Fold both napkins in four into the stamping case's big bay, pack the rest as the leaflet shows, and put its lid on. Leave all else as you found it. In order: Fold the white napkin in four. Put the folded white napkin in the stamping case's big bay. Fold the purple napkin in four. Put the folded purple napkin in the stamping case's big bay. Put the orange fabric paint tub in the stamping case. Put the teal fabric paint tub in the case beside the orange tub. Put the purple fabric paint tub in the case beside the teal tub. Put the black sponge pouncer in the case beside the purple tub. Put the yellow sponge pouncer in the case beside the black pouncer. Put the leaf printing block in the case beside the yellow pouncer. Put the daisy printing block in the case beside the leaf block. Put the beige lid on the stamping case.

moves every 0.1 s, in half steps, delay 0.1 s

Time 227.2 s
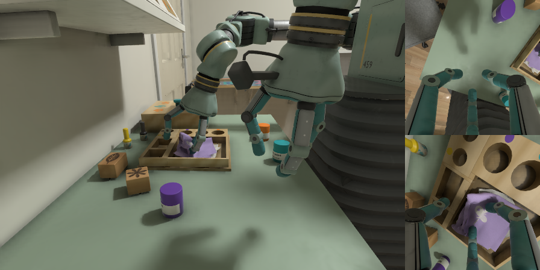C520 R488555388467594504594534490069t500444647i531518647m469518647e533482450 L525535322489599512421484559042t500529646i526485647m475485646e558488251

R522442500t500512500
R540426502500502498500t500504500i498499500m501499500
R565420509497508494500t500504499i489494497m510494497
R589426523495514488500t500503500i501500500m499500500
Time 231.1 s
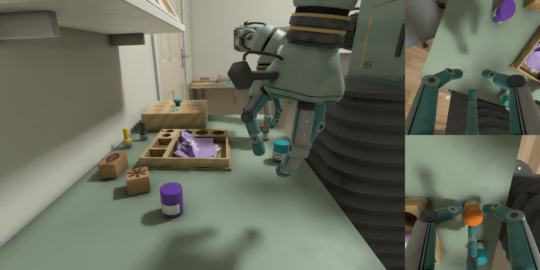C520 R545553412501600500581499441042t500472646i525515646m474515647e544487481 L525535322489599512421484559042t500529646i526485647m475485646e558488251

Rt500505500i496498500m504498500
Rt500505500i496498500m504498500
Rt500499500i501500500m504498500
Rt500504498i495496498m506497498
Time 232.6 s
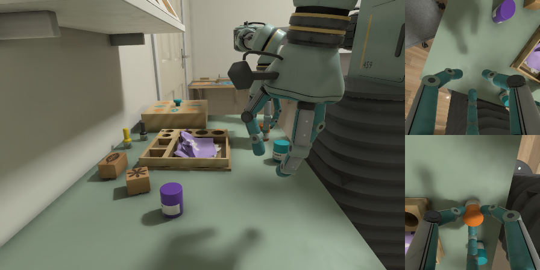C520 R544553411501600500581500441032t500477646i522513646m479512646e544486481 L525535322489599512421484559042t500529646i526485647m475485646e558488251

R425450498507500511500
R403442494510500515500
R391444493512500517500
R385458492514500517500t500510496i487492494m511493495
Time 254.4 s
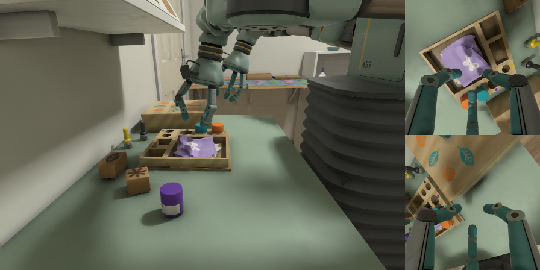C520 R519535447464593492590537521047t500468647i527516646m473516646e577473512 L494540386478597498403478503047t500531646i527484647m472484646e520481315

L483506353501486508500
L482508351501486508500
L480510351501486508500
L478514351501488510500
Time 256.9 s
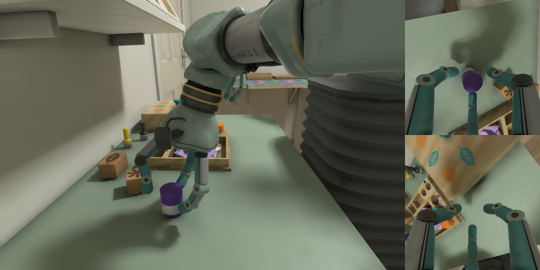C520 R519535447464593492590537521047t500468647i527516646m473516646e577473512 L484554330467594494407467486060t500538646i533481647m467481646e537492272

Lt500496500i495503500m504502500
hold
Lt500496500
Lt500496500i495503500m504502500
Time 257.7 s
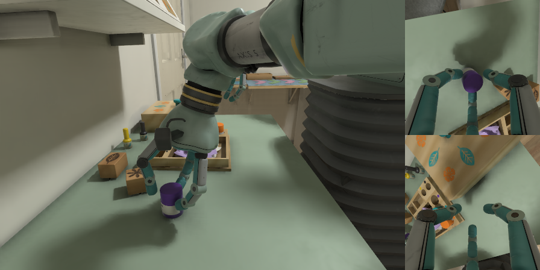C520 R519535447464593492590537521047t500468647i527516646m473516646e577473512 L484554330467594494407467486042t500530646i524486647m474485646e537492272

Lt500495500i495503500m504502500
Lt500494500i495503500m505503500
Lt500498499i498501499m502501499
Lt500494498i492504496m508505497
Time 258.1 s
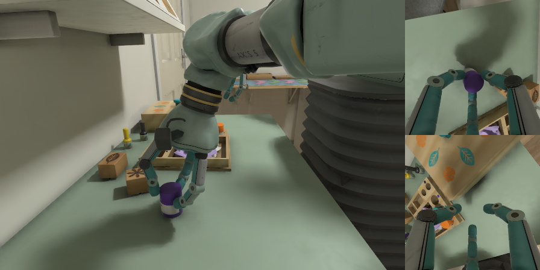C520 R519535447464593492590537521047t500468647i527516646m473516646e577473512 L484554330467594494407467486035t500526647i521488648m476486648e537492272

Lt500489495i485508492m514508493
Lt500486494i482510490m518511491
Li483510491m518510491
hold
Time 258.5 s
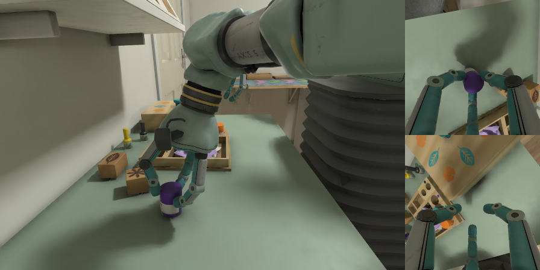C520 R519535447464593492590537521047t500468647i527516646m473516646e577473512 L484554330467594494407467486033t500524646i520489646m477487647e537492272

Lt500490496i486508493m516508493
Lt500492497i488507495m513507495
hold
Li488506495
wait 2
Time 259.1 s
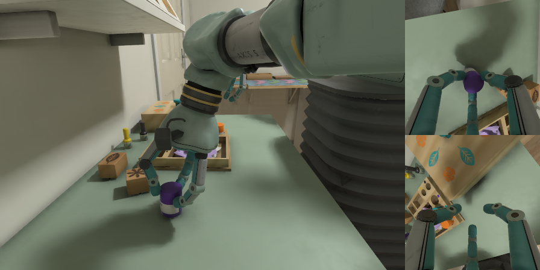C520 R519535447464593492590537521047t500468647i527516646m473516646e577473512 L484554330467594494407467486033t500525646i520489646m477487647e537492272

L501486508
L500474522500500502500
L499458552500498504500
L499446583503498506500
L499436607503498508500t500491497i487507494m514507494
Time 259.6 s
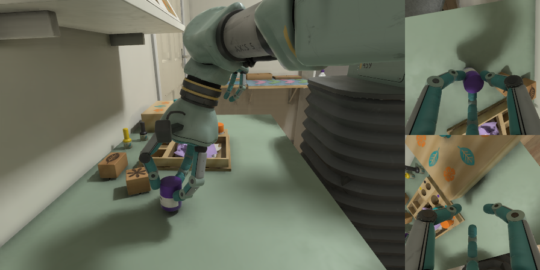C520 R519535447464593492590537521047t500468647i527516646m473516646e577473512 L484551335466594494407466486033t500525646i520489646m477487647e533489277

L502432618501498510500t500490496i485508493m516508493
L503434622501498510500t500489496i484509492m518509492
L505440624501498510500t500488495i483509491
L503448624503498510500
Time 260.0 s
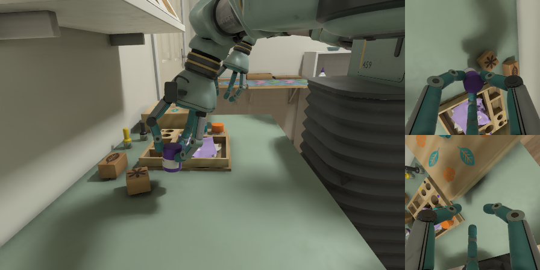C520 R519535447464593492590537521047t500468647i527516646m473516646e577473512 L483540353462592495409461484033t500525646i520489646m478487647e526483292

L503454626503498510500i483509492
L501462629503498510500
L502468631503500510500e477472623
L502476635501500510500e483470630
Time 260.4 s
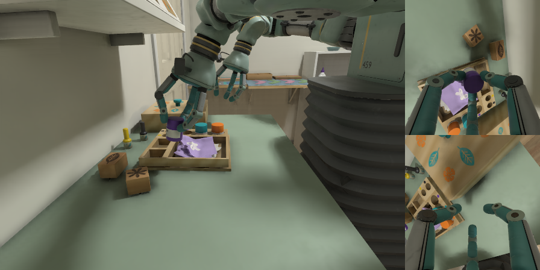C520 R519535447464593492590537521047t500468647i527516646m473516646e577473512 L483534374457590495411457483033t500524646i520489646m478487647e521479310

L504486634501500510500e490476636
R502498498 L504500636499500510500e498482639
L506516634499500510500e505496642
L511540624495502509500e512508635
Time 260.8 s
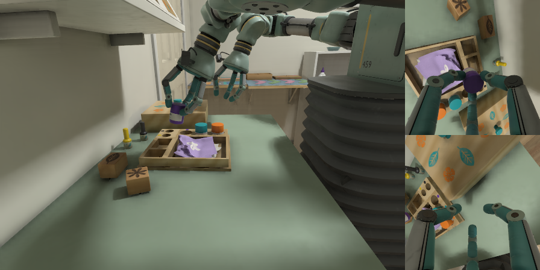C520 R519535447464593492590537521047t500468647i527516646m473516646e577473512 L483532396453588495414453482033t500524646i520489646m478486647e520475332

L517558605493502509500e517514623
L518562575493504507500e516518593
L517550545492504505500e511524565
L512532519e506520536
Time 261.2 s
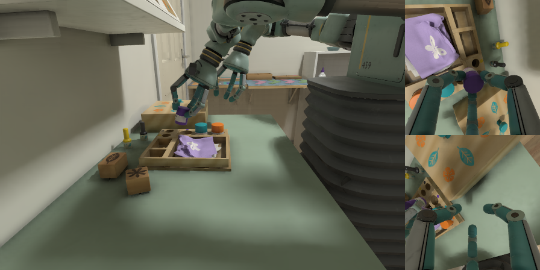C520 R519535447464593492590537521047t500468647i527516646m473516646e577473512 L485541412449586492415449486033t500524646i520489646m478486647e522477349

hold
Lt500489496i482508492m518510491
hold
hold
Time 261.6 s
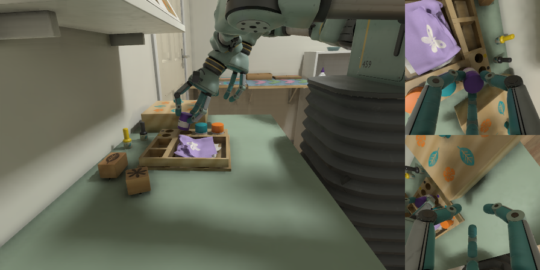C520 R519535447464593492590537521047t500468647i527516646m473516646e577473512 L486544414449585491416448487033t500524646i520489646m478487647e523478351

Lt500493498i487506495m514507495
hold
Lm514506494
hold
hold
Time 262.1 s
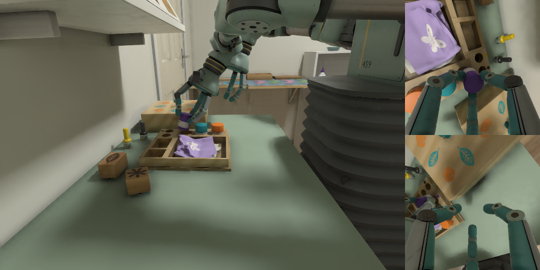C520 R519535447464593492590537521047t500468647i527516646m473516646e577473512 L486544414449585491416448487033t500525646i520488647m477486647e523478351

L503498494502500496500
L503502490503500492500
L503508490505500489500
L503512490503500492500
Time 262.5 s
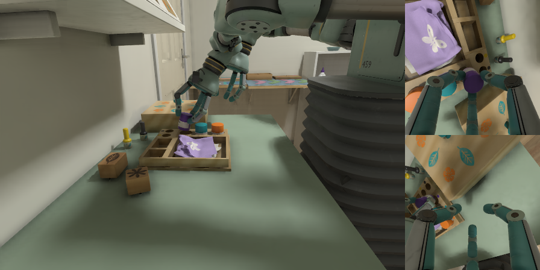C520 R519535447464593492590537521047t500468647i527516646m473516646e577473512 L486545413451587492414450487033t500525646i520489647m478486647e522479349

L505510493503500494500
L506506497501500494500
L508502499
L508500499501500494500
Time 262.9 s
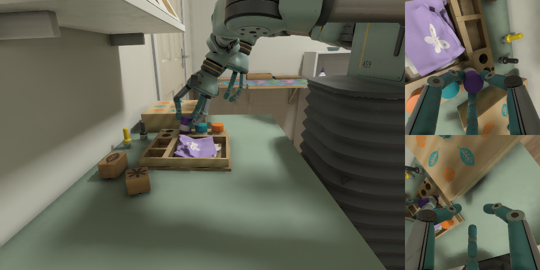C520 R519535447464593492590537521047t500468647i527516646m473516646e577473512 L487547413455589493412454486033t500525646i520489647m478486647e522481348

L504500498501500492500
L500498496503500488500
L493500495504500481500
L489500495505500475500
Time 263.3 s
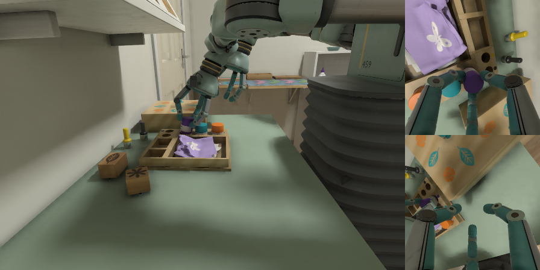C520 R519535447464593492590537521047t500468647i527516646m473516646e577473512 L487547413459591494410458486033t500525646i520489647m478486647e521481348

L489500495505500475500
L491500495504500479500
L496504496503500486500i486505494m513507494
L498508496
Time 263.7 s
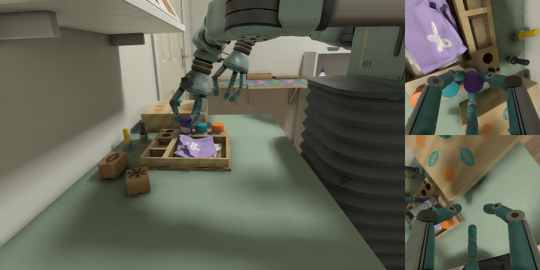C520 R519535447464593492590537521047t500468647i527516646m473516646e577473512 L486548412471596496406471485033t500525646i520489647m478486647e521483347

L500512498500500498500
L502514498
L502514498
L502512498
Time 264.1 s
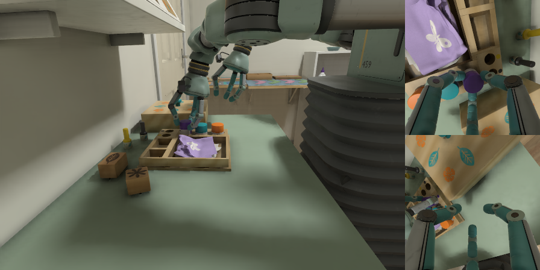C520 R519535447464593492590537521047t500468647i527516646m473516646e577473512 L486550412473596496405473485033t500525646i520488647m477487647e521485348

hold
hold
hold
hold
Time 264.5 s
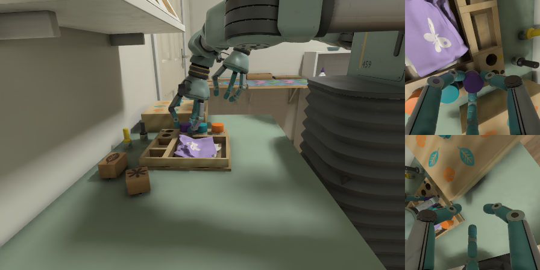C520 R519535447464593492590537521047t500468647i527516646m473516646e577473512 L485552412473596496405472485033t500525646i520488647m477487647e521485348

Rt500494500i506503500m494503500 Lt500496499i493503498m507503498
Lt500501500i499500500m501500500
Lt500502500i501499500m499499500
Rm498501500 Lt500503500i502499500m498499500
Lt500503500i503498500m497498500
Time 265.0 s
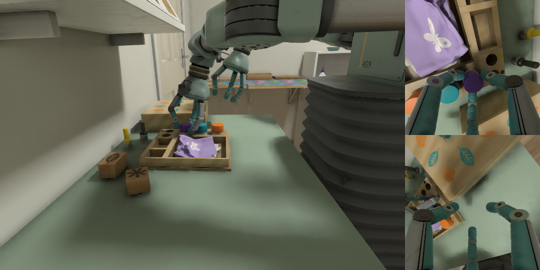C520 R519535447464593492590537521059t500462647i533519646m467519646e577473512 L485552412473596496405472485038t500527647i521487647m475485647e521486348

Lt500505500i507496500m496498500
hold
Li504498499m499500499
hold
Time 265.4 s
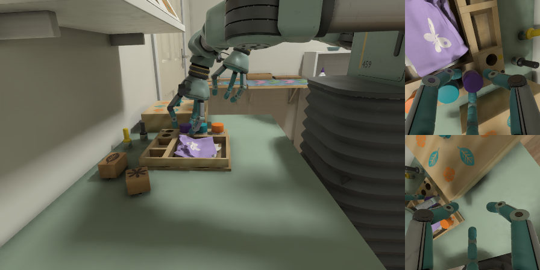C520 R519535447464593492590537521060t500462647i533519646m467519646e577473512 L485552412473596496405472485048t500532647i527484646m472484646e521485348

hold
L504494498
L504490498
L506478499500500502500
L510464501499500506500
L508452501499504514500
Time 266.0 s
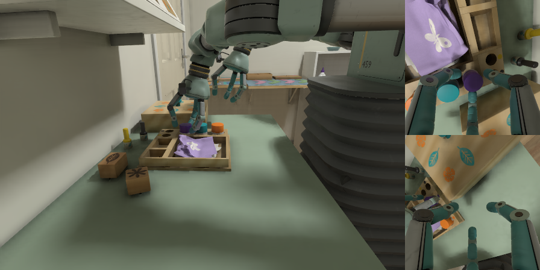C520 R519535447464593492590537521060t500462647i533519646m467519646e577473512 L486550412472596496405472485047t500532647i527484646m472484646e521484348

L500444502500510522500
L482448500501518526500
L460460502503528528500
L440476504505534528500
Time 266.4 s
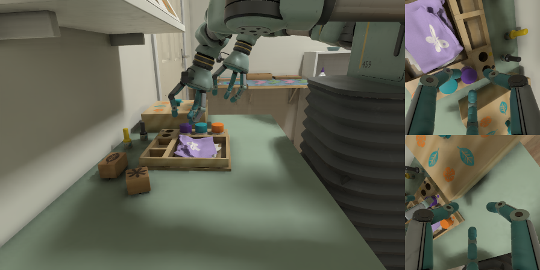C520 R519535447464593492590537521060t500462647i533519646m467519646e577473512 L484542413461592498408461491048t500532647i527484646m472484646e521478345

L426490506507538529500
L422498506505538530500
L422502506505536532500
L422504506503536532500
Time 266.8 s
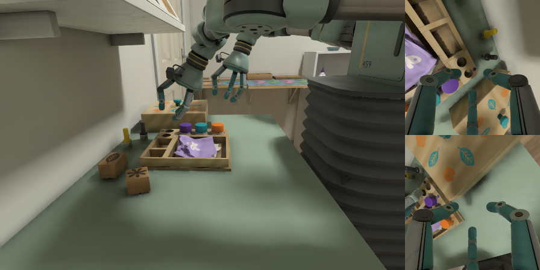C520 R519535447464593492590537521060t500462647i533519646m467519646e577473512 L472541415448585510415448507048t500532647i528484646m472484646e520481341

L420504506501536532500
L426504506499532528500
L440500504498526522500
L460500502499518514500
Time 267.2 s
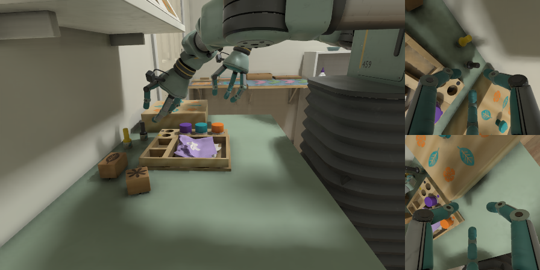C520 R519535447464593492590537521060t500462647i533519646m467519646e577473512 L459541417438576521428435522048t500532647i528484646m472484646e520487338

hold
hold
hold
hold
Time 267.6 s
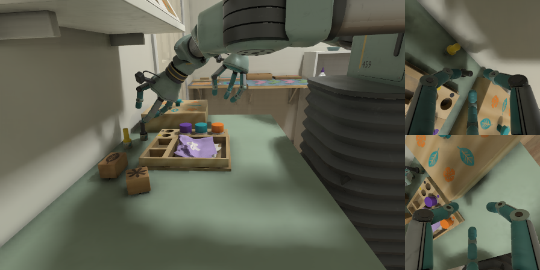C520 R519535447464593492590537521060t500462647i533519646m467519646e577473512 L455541417436573524432432526048t500532647i528484646m472484646e519488338

L494508503500500498500t500496500i497502500m503502500
L486520505499500494500t500495500m504502500
L477534512497500490500t500495500i497502500
L473540515495500488500t500499500i500501500m501500500
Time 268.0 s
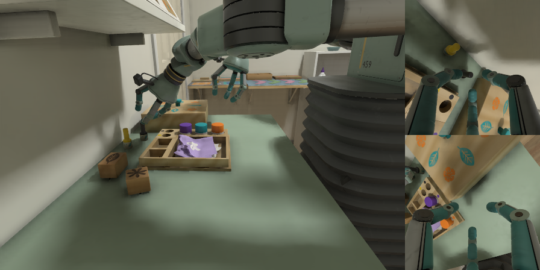C520 R519535447464593492590537521060t500462647i533519646m467519646e577473512 L453544418438575524430434527040t500527647i525485646m475486646e520490341

L473538513495500488500t500495498i494504498m506503498
L479532510497500490500t500499500i498501500m502501500
L488520503t500495498i494503498m506503498
Lt500490497i489506496m511507496
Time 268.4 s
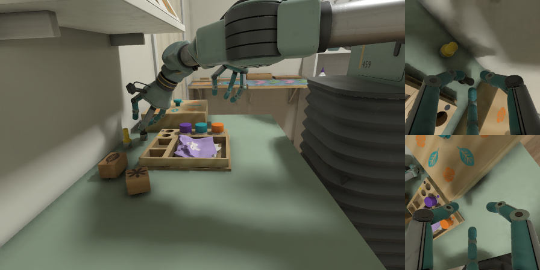C520 R519535447464593492590537521060t500462647i533519646m467519646e577473512 L449551421443579522426439528033t500524646i522488645m479488645e522494348

Lt500502501i501499501m499499501
Lt500505502
L502496498m493496503
hold
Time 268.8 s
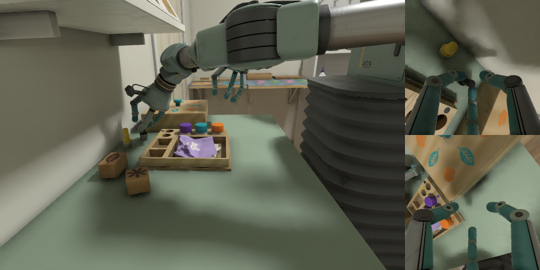C520 R519535447464593492590537521060t500462647i533519646m467519646e577473512 L449551420443579522426439528033t500525646i521487646m479488646e522494349

hold
Li496503501m504503501
hold
Li496503501m505503501
Li495503500m505503500
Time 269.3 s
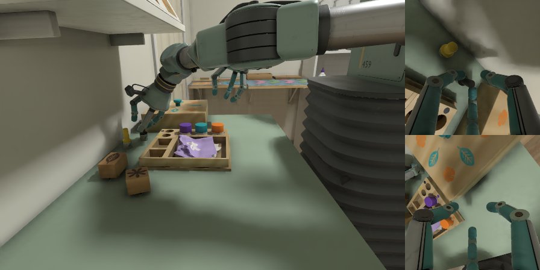C520 R519535447464593492590537521060t500462647i533519646m467519646e577473512 L449551420443579522426439528030t500526646i519489647m481489647e522494349

Li495503500m506503500
Li494503499m507504499
Li493504499m507504498
Li493504498m508504497
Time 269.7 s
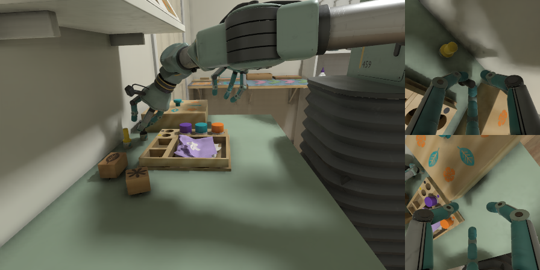C520 R519535447464593492590537521060t500462647i533519646m467519646e577473512 L449551420443579522426439528022t500526646i515492647m487493648e522494349

Li492503498m508504497
Li491502497
Lm508501497
hold
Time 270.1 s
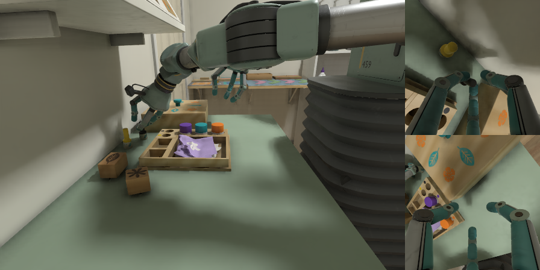C520 R519535447464593492590537521060t500462647i533519646m467519646e577473512 L449551420443579522426439528020t500526646i514494648m487496647e522494349

hold
L508488497500500502500
L516476496503500506500
L534456494505500514500
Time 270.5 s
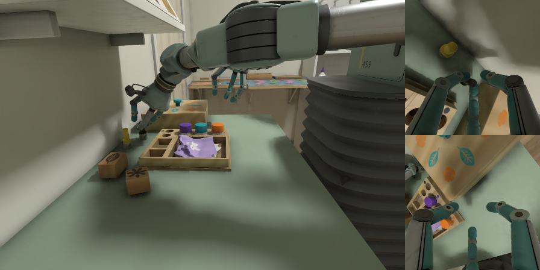C520 R519535447464593492590537521060t500462647i533519646m467519646e577473512 L449551421442579522427438528020t500526646i514494648m487496647e521493348

L555442490508498523500
L575436488511498531500
L587440487514500535500e492448441
L583462489513500531500e496454462
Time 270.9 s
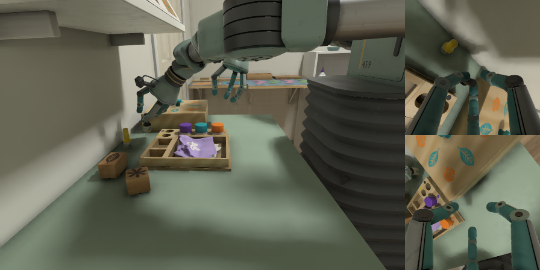C520 R519535447464593492590537521060t500462647i533519646m467519646e577473512 L457542419433570525435428525020t500526646i514494648m487496647e519487337

L574482494511500525500e503430494
L566500499510500521500e516396537
L561508504508502517500e537354589
L555516502507502513500e567338640
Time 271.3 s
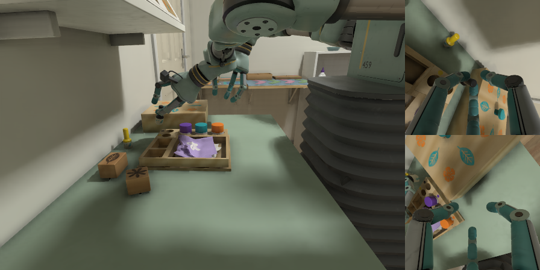C520 R519535447464593492590537521060t500462647i533519646m467519646e577473512 L468539420423557529447418520020t500526646i514494648m487496647e521472340

L533514487503498510500e587354656
L514506478e573404619
Le543454566
L496496484
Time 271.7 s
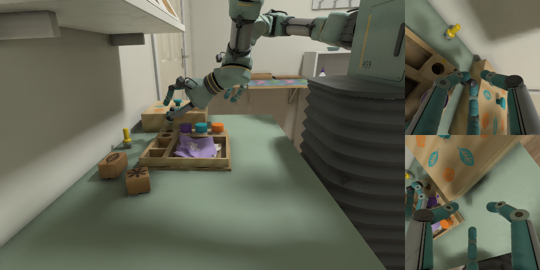C520 R520535447464593492590537521060t500462647i533519646m467519646e577473512 L474541419420551531452414519020t500526646i514494648m487496647e533453360

hold
hold
hold
hold
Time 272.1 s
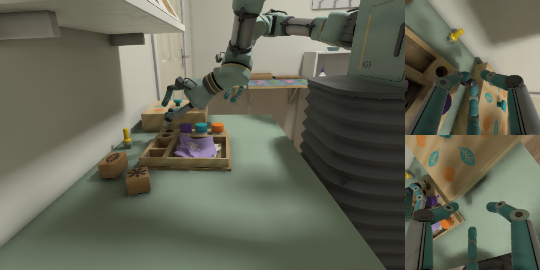C520 R519535447464593492590537521060t500462647i533519646m467519646e577473512 L473541418420552530451415518020t500526646i514494648m487496647e533452361

hold
L508498495496498502500
L511502493494498503500e501506508
L511508493
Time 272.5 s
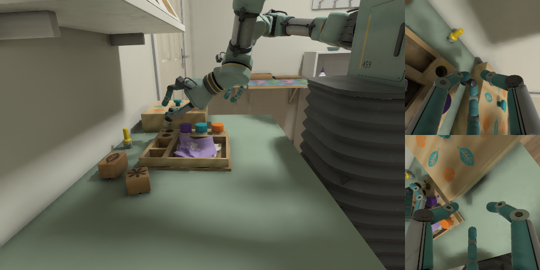C520 R519535447464593492590537521060t500462647i533519646m467519646e577473512 L473541418420552529452414519020t500526646i514494648m487496647e534452362

L510514495
L506516495498500500500
L504516498498500500500
L502512498498500498500
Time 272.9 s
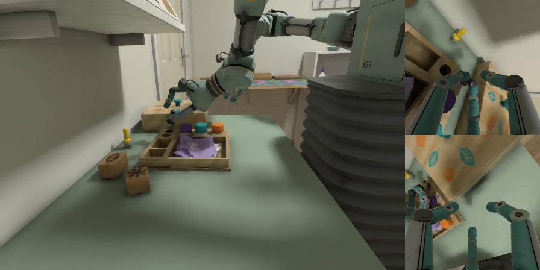C520 R519535447464593492590537521060t500462647i533519646m467519646e577473512 L475543417419552528452415520020t500526646i514494648m487496647e533454362

L504508498
L506504495498500496500e488512485
L508502495497500494500e488508479
L506500495497500492500e485510475
